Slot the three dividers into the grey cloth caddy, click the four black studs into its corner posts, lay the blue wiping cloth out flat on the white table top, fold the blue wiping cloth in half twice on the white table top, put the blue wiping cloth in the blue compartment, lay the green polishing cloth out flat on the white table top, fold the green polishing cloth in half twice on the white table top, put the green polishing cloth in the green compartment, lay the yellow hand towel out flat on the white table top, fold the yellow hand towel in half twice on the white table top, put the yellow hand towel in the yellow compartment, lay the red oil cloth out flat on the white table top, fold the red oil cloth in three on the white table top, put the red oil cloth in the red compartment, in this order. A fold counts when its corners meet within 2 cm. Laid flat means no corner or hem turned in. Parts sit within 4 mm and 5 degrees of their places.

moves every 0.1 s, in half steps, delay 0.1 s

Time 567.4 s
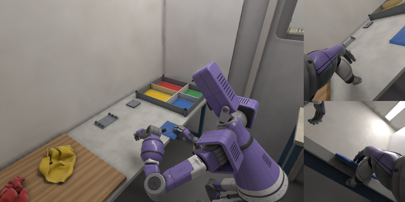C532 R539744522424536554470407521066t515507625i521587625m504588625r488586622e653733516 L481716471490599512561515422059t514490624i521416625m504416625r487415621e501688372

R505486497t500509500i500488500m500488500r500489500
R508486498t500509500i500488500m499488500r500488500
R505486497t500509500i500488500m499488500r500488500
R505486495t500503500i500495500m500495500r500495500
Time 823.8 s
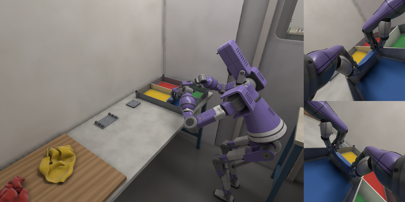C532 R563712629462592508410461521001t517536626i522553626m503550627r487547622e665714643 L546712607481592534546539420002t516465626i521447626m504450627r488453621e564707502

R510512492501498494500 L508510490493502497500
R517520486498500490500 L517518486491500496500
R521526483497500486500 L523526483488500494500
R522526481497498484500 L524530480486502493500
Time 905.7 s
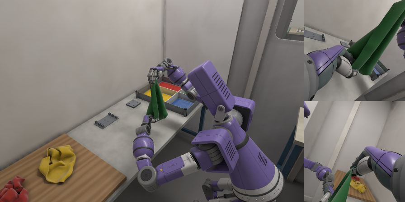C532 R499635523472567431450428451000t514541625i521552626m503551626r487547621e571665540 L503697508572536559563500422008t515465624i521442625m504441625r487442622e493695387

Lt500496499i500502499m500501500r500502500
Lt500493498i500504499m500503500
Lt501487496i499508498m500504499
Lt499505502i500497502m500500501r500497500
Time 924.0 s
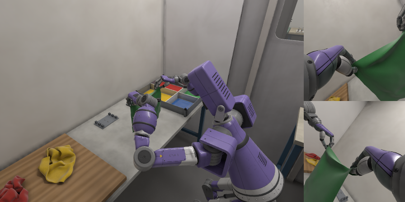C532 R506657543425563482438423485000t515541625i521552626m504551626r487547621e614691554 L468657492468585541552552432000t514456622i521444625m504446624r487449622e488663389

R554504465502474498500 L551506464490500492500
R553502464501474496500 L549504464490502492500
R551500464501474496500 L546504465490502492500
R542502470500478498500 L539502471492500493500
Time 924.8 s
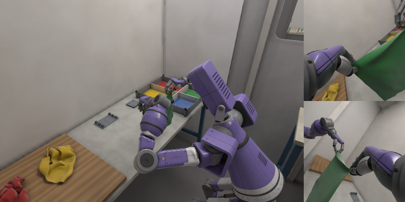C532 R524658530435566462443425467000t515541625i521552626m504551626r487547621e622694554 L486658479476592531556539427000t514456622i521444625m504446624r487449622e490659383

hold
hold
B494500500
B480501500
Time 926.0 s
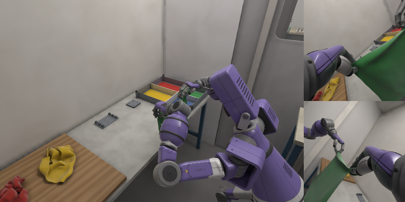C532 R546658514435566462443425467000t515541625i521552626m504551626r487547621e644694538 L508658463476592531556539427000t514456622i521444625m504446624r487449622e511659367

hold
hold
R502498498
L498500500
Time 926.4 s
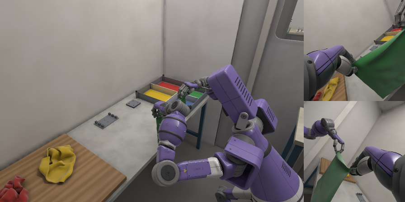C532 R545658515435566462443425467000t515541625i521552626m504551626r487547621e643694538 L507658464477592531556539427000t514456622i521444625m504446624r487449622e510659368

hold
hold
hold
hold
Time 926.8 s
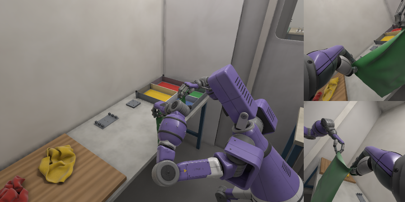C532 R545658515435566462443425467000t515541625i521552626m504551626r487547621e643694538 L507658464477592531556539427000t514456622i521444625m504446624r487449622e510659368

hold
hold
hold
hold
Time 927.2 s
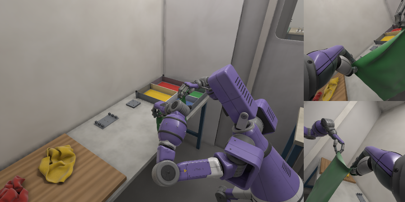C532 R545658515435566462443425467000t515541625i521552626m504551626r487547621e643694538 L507658464477592531556539427000t514456622i521444625m504446624r487449622e510659368

hold
hold
hold
hold
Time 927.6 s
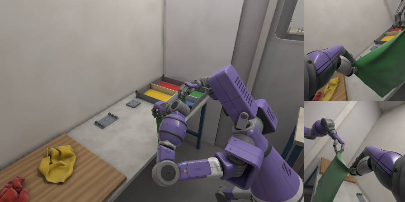C532 R545658515435566462443425467000t515541625i521552626m504551626r487547621e643694538 L507658464477592531556539427000t514456622i521444625m504446624r487449622e510659368

hold
hold
hold
hold
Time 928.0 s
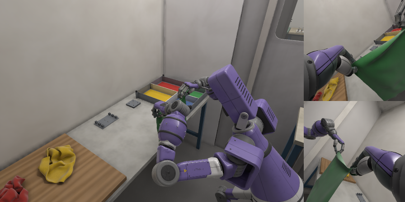C532 R545658515435566462443425467000t515541625i521552626m504551626r487547621e643694538 L507658464477592531556539427000t514456622i521444625m504446624r487449622e510659368

hold
hold
hold
hold
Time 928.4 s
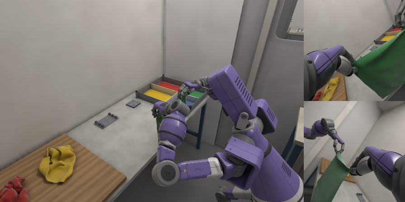C532 R545658515435566462443425467000t515541625i521552626m504551626r487547621e643694538 L507658464477592531556539427000t514456622i521444625m504446624r487449622e510659368

hold
hold
hold
hold
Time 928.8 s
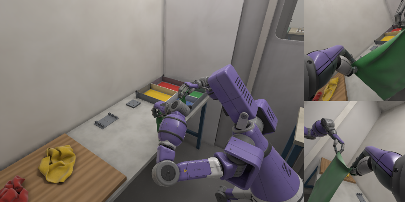C532 R545658515435566462443425467000t515541625i521552626m504551626r487547621e643694538 L507658464477592531556539427000t514456622i521444625m504446624r487449622e510659368

hold
hold
hold
hold
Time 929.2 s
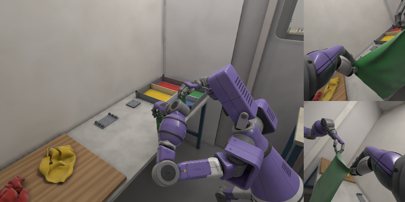C532 R545658515435566462443425467000t515541625i521552626m504551626r487547621e643694538 L507658464477592531556539427000t514456622i521444625m504446624r487449622e510659368

hold
hold
hold
hold
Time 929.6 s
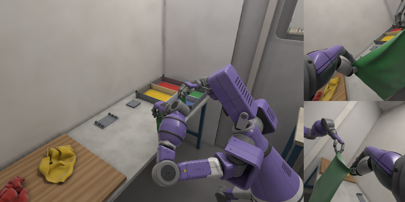C532 R545658515435566462443425467000t515541625i521552626m504551626r487547621e643694538 L507658464477592531556539427000t514456622i521444625m504446624r487449622e510659368

hold
hold
hold
hold
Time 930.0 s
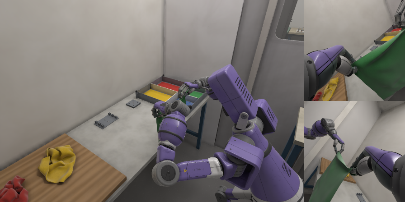C532 R545658515435566462443425467000t515541625i521552626m504551626r487547621e643694538 L507658464477592531556539427000t514456622i521444625m504446624r487449622e510659368

hold
hold
hold
hold
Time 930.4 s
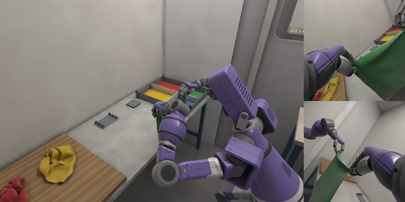C532 R545658515435566462443425467000t515541625i521552626m504551626r487547621e643694538 L507658464477592531556539427000t514456622i521444625m504446624r487449622e510659368

hold
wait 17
R500514500 L500512500
R502530500498500502500 L500528500498500498500
R502548500497500507500 L502546502
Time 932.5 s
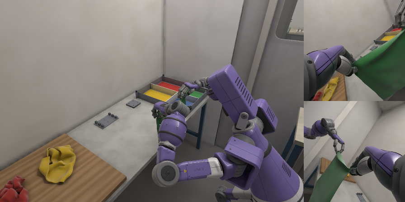C532 R545660515435566462443425467000t515541625i521552626m504551626r487547621e643695538 L507660464477592531556538427000t514456622i521444625m504446624r487449622e510659367

R502558500495500507500 L502558502498500498500
R502566500495500507500 L500566500497500497500
R500568498495498507500 L496566499497500497500
R492566502497498507500 L493562506495500497500
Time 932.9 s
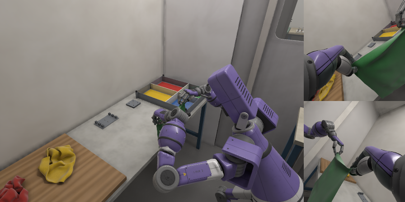C532 R545673515431561460447421469000t515541625i521552626m504551626r487547621e648704533 L507673464478593529557536426000t514456622i521444625m504446624r487449622e510665365

R486560509497498505500 L489558515495500497500
R477558517497498505500 L479554523495500497500e497516513
R470550523 L471550525493500495500
R465548526498498502500e468516487 L465548526493500495500
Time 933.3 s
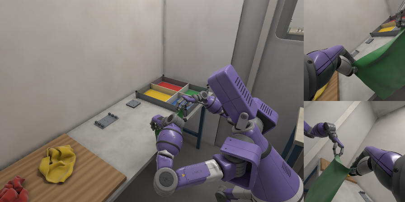C532 R541686517430557457451418471000t515541625i521552626m504551626r487547621e647714527 L503685467481595525558531424000t514456622i521444625m504446624r487449622e510670366

R463546529498498502500 L462546525495500495500
R461546529498498502500 L461544525495498495500
R459544528498498502500 L461544527493500495500
R457540528498498502500 L458538530492500493500
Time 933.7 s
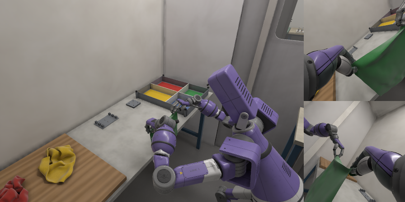C532 R533696523429555455454416471000t515541625i521552626m504551626r487547621e638717524 L495696473485597520559525423000t514456622i521444625m504446624r487449622e509673371

R458538530498500502500 L456534530492500493500
R458536530498500502500 L456534532492500493500
R456536530 L456534534490500494500
R456534532500500502500 L456534532491500496500
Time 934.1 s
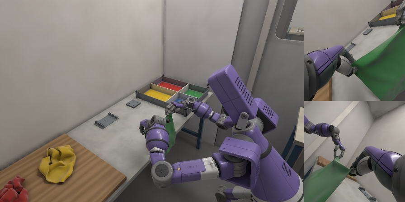C532 R524704529428552454456415472000t515541625i521552626m504551626r487547621e627718522 L486703480490599513560517422000t514456622i521444625m504446624r487449622e508676379

R456534534498500502500 L456534532493500495500
R456532532498500502500 L456534532492500493500
R456530532 L452534533492500493500e502498553
R465524526500500500500 L463524527495498497500
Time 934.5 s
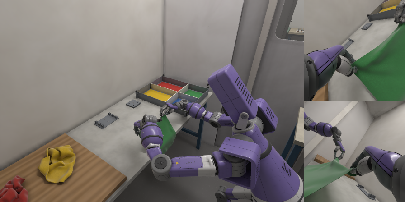C532 R514711536428550452458413472000t515541625i521552626m504551626r487547621e613712521 L476711487495600506560508421000t514456622i521444625m504445624r487449622e508678390

R475518518 L475514518496498499500
R486510509 L488508509
L497502503500500500500
hold
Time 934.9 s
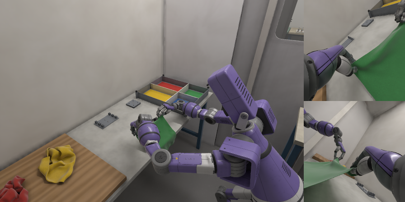C532 R509714540428550452458413473000t515541625i521552626m504551626r487547621e603704522 L471714490497600504561505421000t514455622i521444625m504445624r487449622e508677397

hold
hold
hold
hold
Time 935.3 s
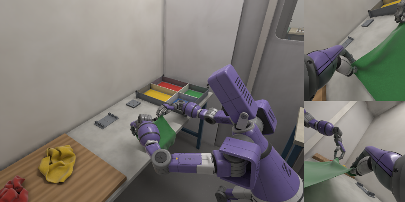C532 R509714540428550452458414472000t515541625i521552626m504551626r487547621e603704522 L471714490497600504561505421000t514455622i521444625m504445624r487449622e508677397

hold
hold
hold
hold
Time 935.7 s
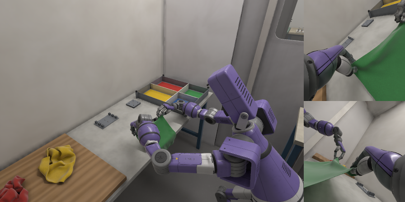C532 R509714540428550453458414472000t515541625i521552626m504551626r487547621e603704522 L471714490497600504561505421000t514455622i521444625m504445624r487449622e508677397

hold
hold
hold
hold
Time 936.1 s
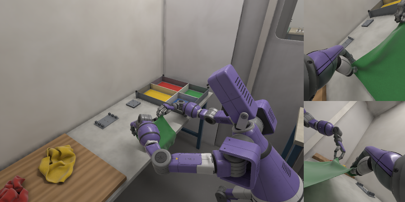C532 R509714540428550453458414472000t515541625i521552626m504551626r487547621e603704522 L471714490497600504561505421000t514455622i521444625m504445624r487449622e508677397

hold
hold
hold
hold
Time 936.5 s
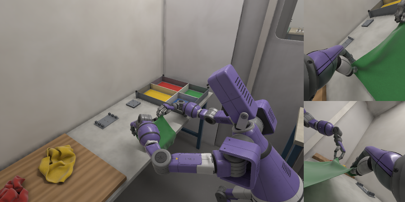C532 R509714540428550453458414472000t515541625i521552626m504551626r487547621e603704522 L471714490497600504561505421000t514455622i521444625m504445624r487449622e508677397

hold
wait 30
R497500497501502496500 L495500497
R492498493506504490500 L492500493
R487498489509506486500 L487500489
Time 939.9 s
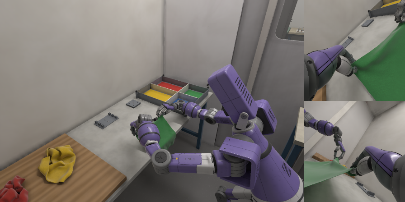C532 R509714540428551453457414472000t515541625i521552626m504551626r487547621e604704522 L471714490497600504561505421000t514455622i521444625m504445624r487449622e508677397

R482498484512508481500 L484500485498500498500
R480498482514508479500 L484500483
R482498484514508479500e517498513 L484498485
R489496486511508483500 L487500489
